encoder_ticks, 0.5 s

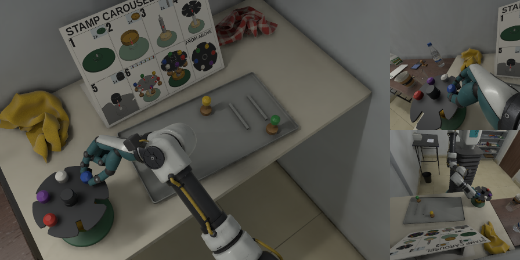R joints 19 6 94 50 -67 21, 562 -102 149, 1 81 -59, 100 -2 0, 11, tips 16 28 124, 16 62 125, 7 45 63, -10 43 56, -22 42 50. Torso joints 429. Base. Camera 166 -60 885, 39 -35 -85, -65 -76 2
2267,2122,3118,2615,1282,2284,11,16,28,124,16,62,125,7,45,63,-10,43,56,-22,42,50,429,0,0,2048

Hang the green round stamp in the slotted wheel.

2375,2092,2958,2651,1255,2182,0,18,45,119,18,46,120,6,45,62,-11,43,56,-22,42,50,429,0,0,2048
